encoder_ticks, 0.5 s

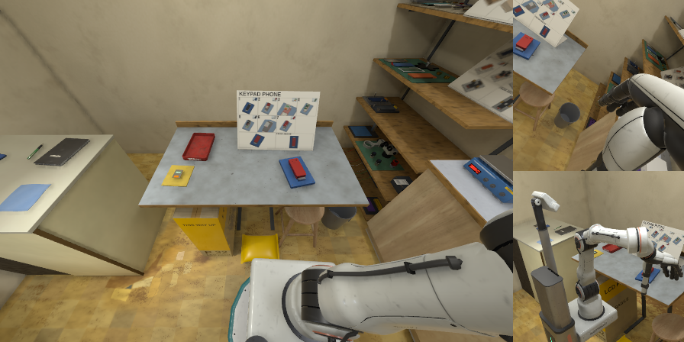R joints 97 8 70 -10 132 -136, 132 -453 390, 0 0 -100, 100 0 0, 136, tips 21 -15 175, 30 148 177, 6 149 178, -18 150 173, -40 147 146. Torso joints 489. Base. Head 3 49. Camera 17 159 650, 66 3 -75, 5 -100 0
3155,2136,2839,1932,3550,497,136,21,-15,175,30,148,177,6,149,178,-18,150,173,-40,147,146,489,0,0,2048,2082,2606

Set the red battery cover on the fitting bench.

3155,2136,2839,1932,3550,498,104,21,-15,175,23,148,176,8,64,125,-16,62,135,-33,78,146,489,0,0,2048,2082,2606
